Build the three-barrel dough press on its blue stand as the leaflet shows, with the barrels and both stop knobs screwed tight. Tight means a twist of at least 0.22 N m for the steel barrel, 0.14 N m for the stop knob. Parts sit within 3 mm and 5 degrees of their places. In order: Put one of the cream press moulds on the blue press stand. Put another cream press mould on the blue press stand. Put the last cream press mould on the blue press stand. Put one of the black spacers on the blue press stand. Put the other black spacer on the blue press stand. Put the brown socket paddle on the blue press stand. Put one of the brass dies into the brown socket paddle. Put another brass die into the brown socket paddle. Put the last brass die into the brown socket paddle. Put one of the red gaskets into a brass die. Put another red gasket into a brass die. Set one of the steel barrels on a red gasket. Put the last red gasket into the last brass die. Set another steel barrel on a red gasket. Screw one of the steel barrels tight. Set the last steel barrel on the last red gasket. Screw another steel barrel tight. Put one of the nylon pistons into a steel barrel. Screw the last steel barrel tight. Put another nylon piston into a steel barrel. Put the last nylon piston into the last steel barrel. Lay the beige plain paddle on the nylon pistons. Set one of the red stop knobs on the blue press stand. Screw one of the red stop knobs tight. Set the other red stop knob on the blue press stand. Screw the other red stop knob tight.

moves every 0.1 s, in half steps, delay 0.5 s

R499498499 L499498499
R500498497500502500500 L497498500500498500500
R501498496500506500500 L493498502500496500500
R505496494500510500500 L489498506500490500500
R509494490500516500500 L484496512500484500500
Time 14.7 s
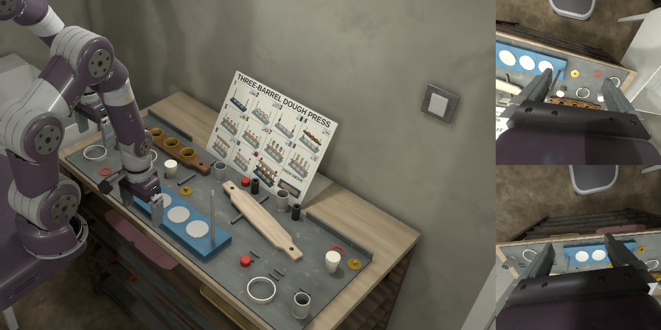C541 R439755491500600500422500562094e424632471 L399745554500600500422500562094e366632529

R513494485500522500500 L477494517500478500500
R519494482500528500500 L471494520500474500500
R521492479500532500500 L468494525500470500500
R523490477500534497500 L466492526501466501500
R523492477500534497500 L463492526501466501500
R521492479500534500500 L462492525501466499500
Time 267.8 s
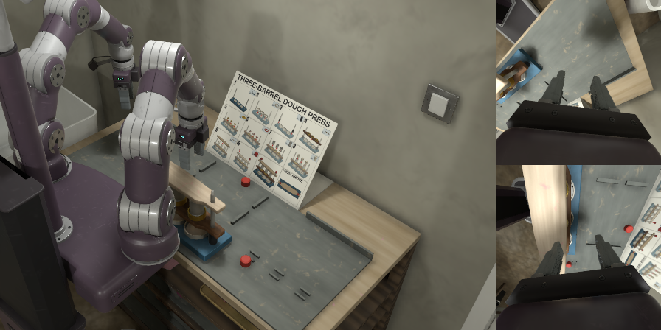C541 R468759549499600500541500591063e458653500 L410756613500600499501501600050e392656561

R536536526503464500500
R536536526503464500500
R536536529501466498500
R535536530501466498497
R535536530501464498500
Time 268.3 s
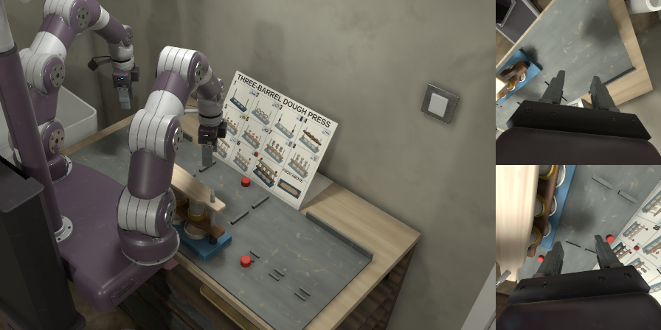C541 R478765558499600499512501599055e464660507 L410756613500600499501501600050e392656561

R536538529503464500500
R534536528503466500500
R534536528501466498496
R533534526501466498500
R530534526503470500500
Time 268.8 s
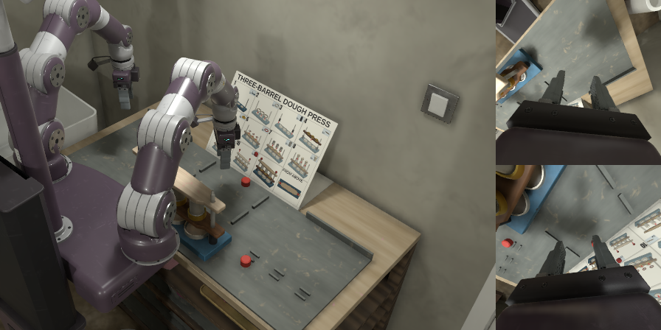C541 R489776567499600499475501597053e471674517 L410755613500600499501501600050e392656561

R526536522503474500500
R522540517501476498500
R519542514501480498500
R516542512501486498500
R512540508501488498500
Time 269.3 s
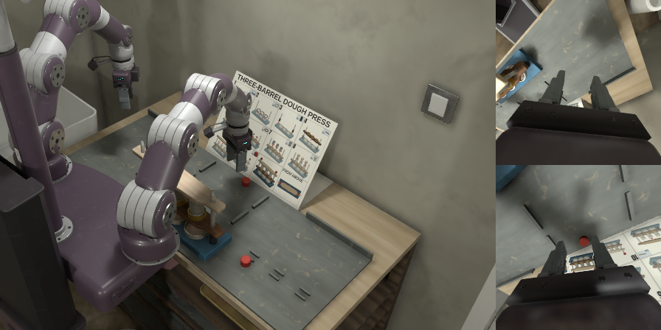C541 R498786576499600499447500585049e477689523 L410755613500600499501501600050e392656561

R510536506503490500500
R509528505503492500500
R507522504501494498500
R504514501
R502508501500498500500
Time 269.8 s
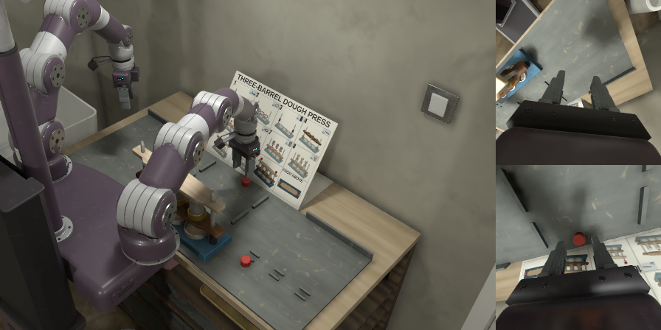C541 R503797580500600499433501574049e480703526 L410755613500600499501501600050e392656561

R500504500
hold
hold
hold
hold
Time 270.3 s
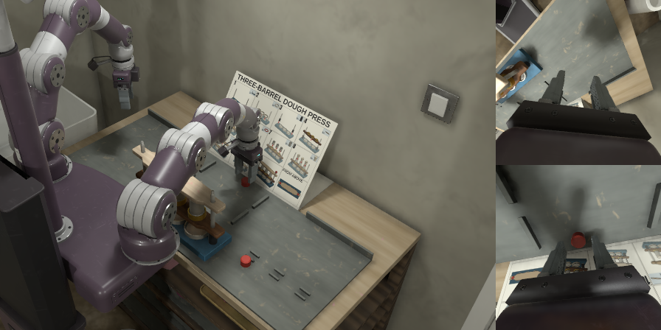C541 R505803581500600499429500571049e481709526 L410755613500600499501501600050e392656561

hold
R501496496
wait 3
R500502497500500500503
R500506497500500500497
R500510497
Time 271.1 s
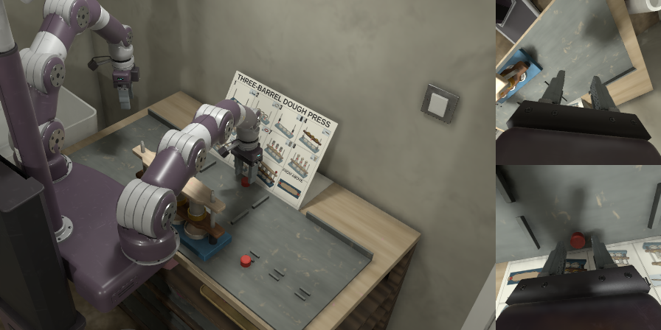C541 R505803581500600499429500570049e481711527 L410755613500600499501501600050e392656561

R500514497503500500500
R501516496
R503516497501500498497
R501514498
R500510497
R500504497
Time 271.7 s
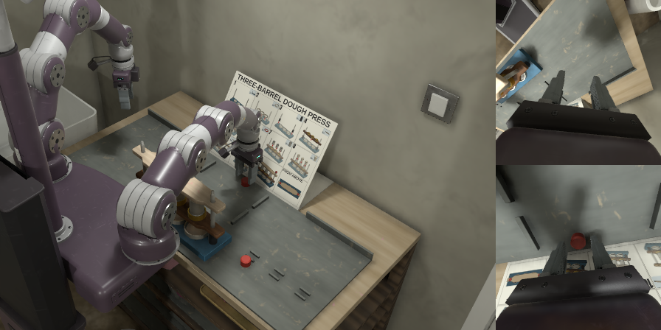C541 R505804581500600499429500570046e481712527 L410755613500600499501501600050e392656561

R500502497
hold
hold
R500498497500500500482
hold
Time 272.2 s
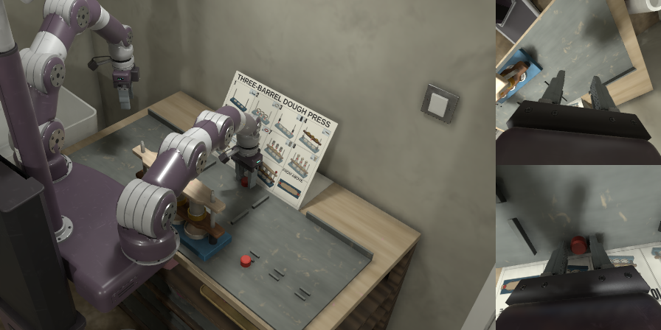C541 R505809581500600500429500570043e481716527 L410755613500600499501501600050e392656561

hold
hold
hold
hold
R498488496
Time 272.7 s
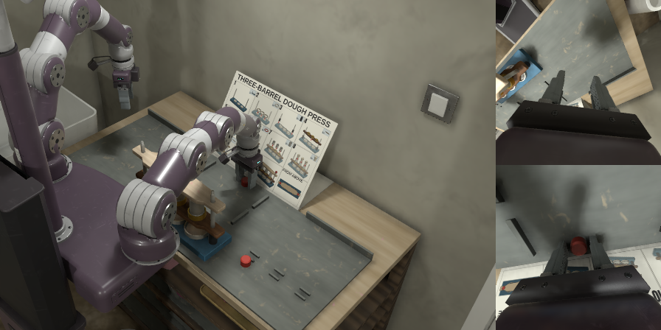C541 R505809581500600500429500570029e481716527 L410755613500600499501501600050e392656561

R497478495
R495466493502498501500
R494458492500494500500
R489456488500484500500
R482462484499476502500
R479468484499470502500
R476474485499464502500
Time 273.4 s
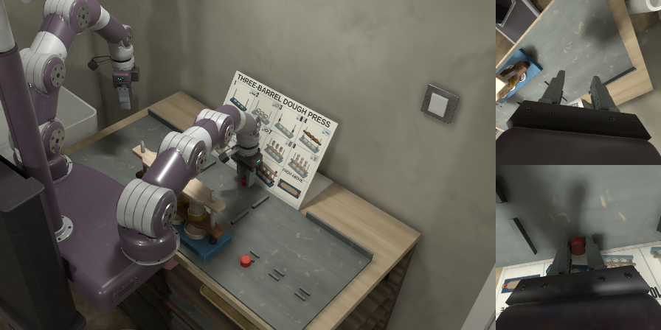C541 R505807581501600500429500570029e481713527 L410755613500600499501501600050e392656561

R476474485500462500500
R476476482498462499500
R476476482497464500500
R476474485499464502500
R476474485500462500500
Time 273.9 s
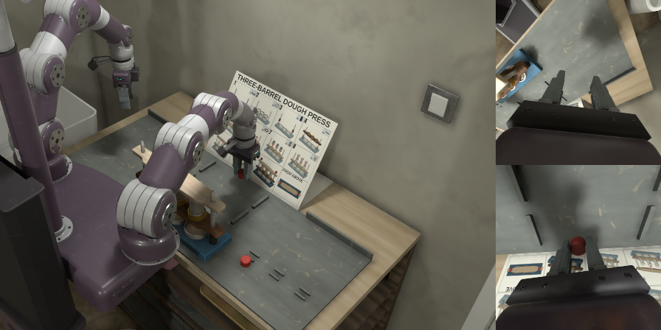C541 R502798578500600501418500557029e479701525 L410755613500600499501501600050e392656561

R475476483500462500500
R476476485499464502500
R476476485499464502500
R476474485500462500500
R476474485500462500500
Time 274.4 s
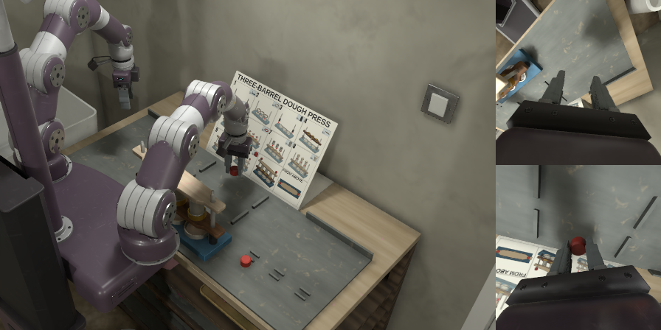C541 R495791574500600500402500521029e475689523 L410755613500600499501501600050e392656561

R475476483499464502500
R475476483499464502500
R475474486500464500500
R475474489498462499500
R474474490498462499500
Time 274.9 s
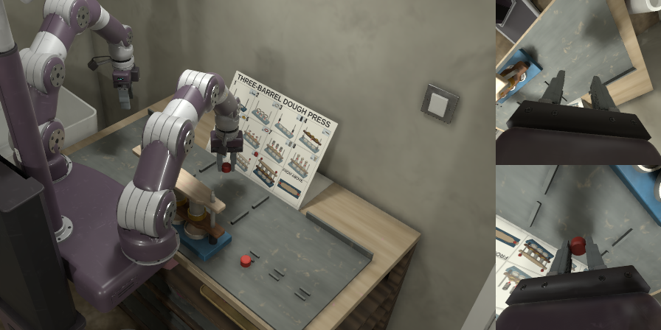C541 R489785571500600500401500489029e472682521 L410756613500600499501501600050e392656561

R474472490500464500500
R474472490500464500500
R473472492499464502500
R471472491499462502500
R473474492500462500500
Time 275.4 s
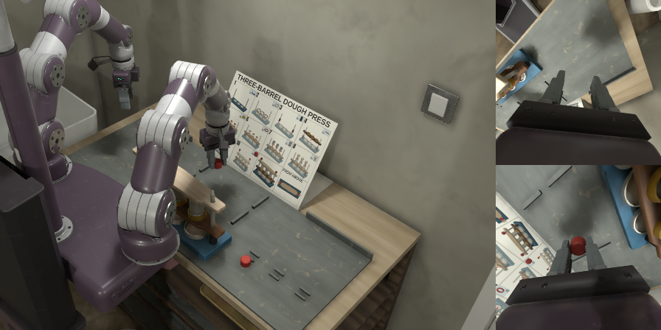C541 R482779568500600500411500455029e467675518 L410755613500600499501501600050e392656561

R474474490500464500500
R474472490500464500500
R474472490500462500500
R473472492499462502500
R473474492499464502500
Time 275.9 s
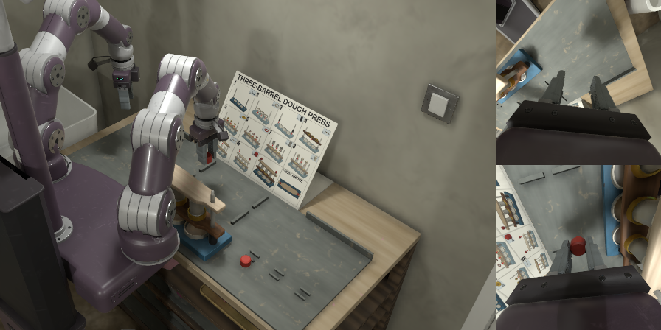C541 R474772566500600500432500427029e462668515 L410755613500600499501501600050e392656561

R473474492502464501500
R473474492500462500500
R474472490500462500500
R474472490499464502500
R473472492499464502500
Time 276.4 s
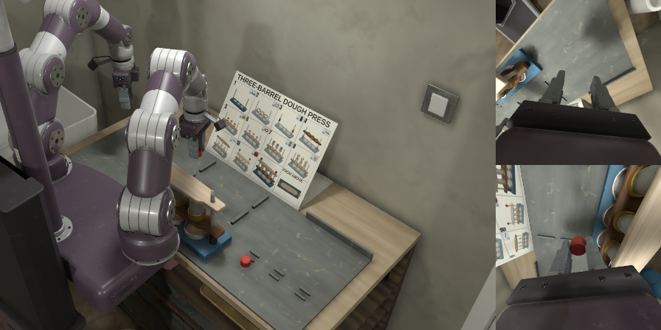C541 R467765564501600500462500408029e458663511 L410755613500600499501501600050e392656561

R473474492500464500500
R474476493500462500500
R474484493500462500500
R471490496502464501500
R473492497502464501500
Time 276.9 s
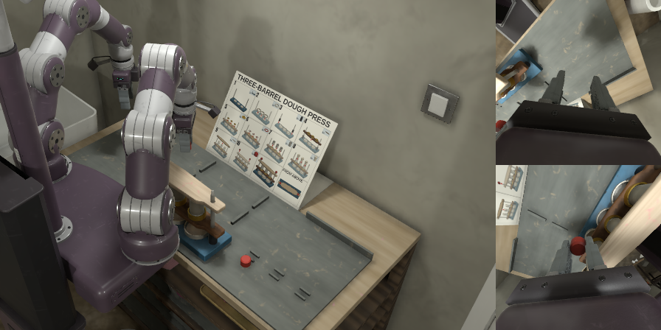C541 R459757562500600500500500400029e453657506 L410755613500600499501501600050e392656561

R473492497500464500500
R473494497500462500500
R473494500500462500500
R473494500500464500500
R473494497499464502500
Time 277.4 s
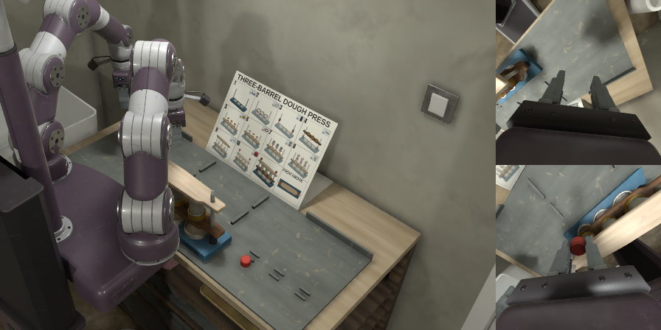C541 R451753561500600500534500406029e449655504 L410755613500600499501501600050e392656561

R473494497500462503500
R474494499502462501500
R473494497500464500500
R473494497500464500500
R474494499500464500500
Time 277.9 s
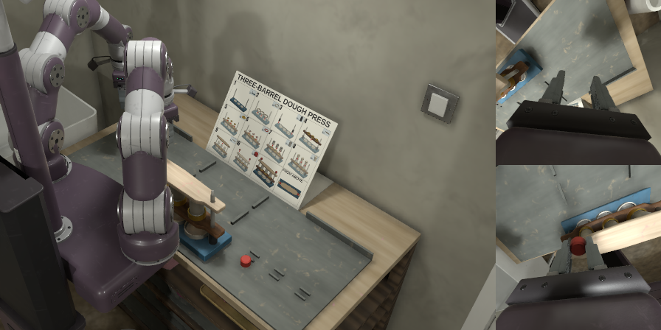C541 R444751562501600500565499424029e446655504 L410755613500600499501501600050e392656561

R474494499502464501500
R474494499502466501500
R476494497500468500500
R480496498500472500500
R483500498500478500500
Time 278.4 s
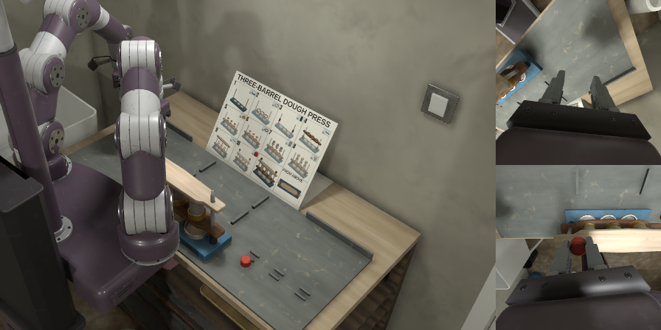C541 R437750562500600500586500448029e443655504 L410755613500600499501501600050e392656561

R489502498500484500500
R493504496502488501500
R497508497
R500510497
R500506497500500500500
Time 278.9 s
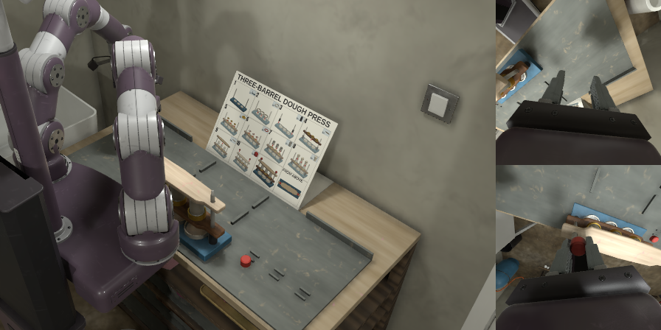C541 R430749562500600500597500477029e440655504 L410755613500600499501501600050e392656561

hold
hold
R501498496
hold
R501500496
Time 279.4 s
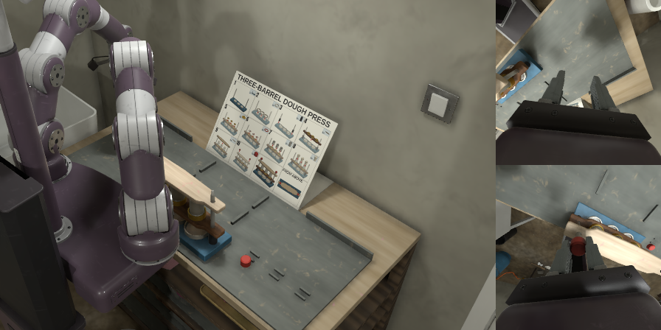C541 R428751563500600501599500486029e439656505 L410755613500600499501501600050e392656561

R500502497
R500504497
R501504498
R501504498
R500502497500500500500
R500502497
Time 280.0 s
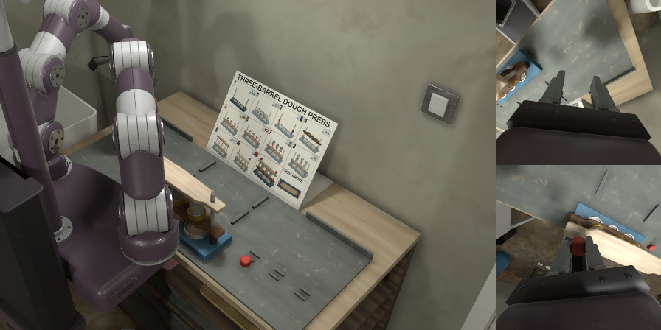C541 R428752562500600501599500487029e439656505 L410755613500600499501501600050e392656561

hold
hold
hold
hold
R501500496
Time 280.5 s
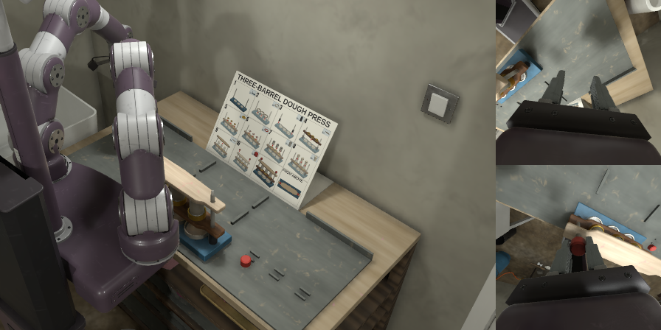C541 R428753562500600500599500487029e439657506 L410755613500600499501501600050e392656561

hold
R500500497
hold
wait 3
R500500497
R500502497
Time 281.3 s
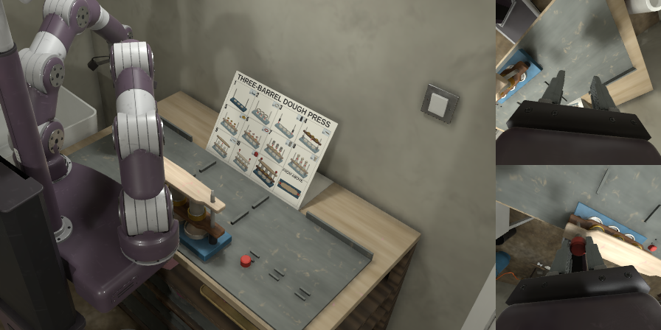C541 R428754562500600500599500487029e439657506 L410755613500600499501501600050e392656561

R500502497
R500502497
hold
R500502497
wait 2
R500502497500512500500
R500502497500526500500
R500502497500548500500
R500502497500568500500
R500502497500586500500
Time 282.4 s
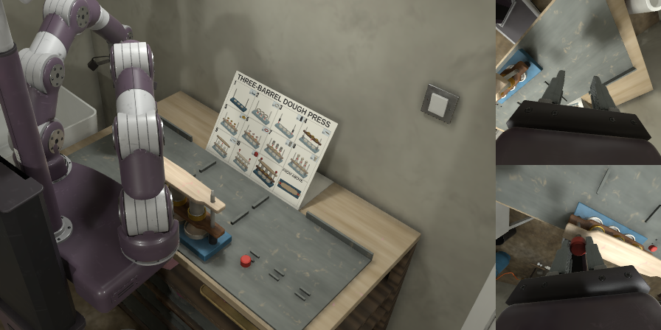C541 R428754563500600500599500487029e439658506 L410755613500600499501501600050e392656561

R500502497500596500500
R498502496500600500500
R498502496500602500500
R500502497500602500500
R500502497500602500500
